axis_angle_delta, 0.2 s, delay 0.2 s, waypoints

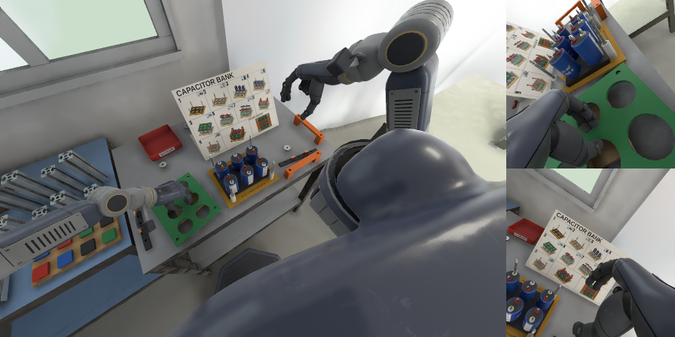R 347 -341 343, 15 15 -98, 99 0 15, 57, tips 15 11 124, 24 83 125, 6 83 125, -10 40 66, -21 39 59. L 420 50 33, 0 0 -100, -19 98 0, 14, tips 16 -31 124, 24 -60 126, 6 -60 125, -10 -40 58, -21 -39 53. Base. Head -33 57. Camera 91 -40 627, 45 -30 -84, -55 -83 0

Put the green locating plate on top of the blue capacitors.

right position: 0.0 0.0 0.0; rotation: -0.02 0.51 0.86 0.5; gripper: 5.6; thumb: 0.0 0.0 0.0; index: 0.0 0.0 0.0; middle: 0.0 0.1 0.0; ring: 0.0 0.0 0.0; little: 0.0 0.0 0.0
left position: -0.1 0.1 2.6; gripper: 0.0; thumb: 0.2 -2.2 -0.8; index: -0.3 1.2 -0.4; middle: 0.0 0.9 -0.4; ring: -0.1 -0.2 -0.2; little: 0.0 -0.1 -0.2
base: 0.0 0.0 0.0
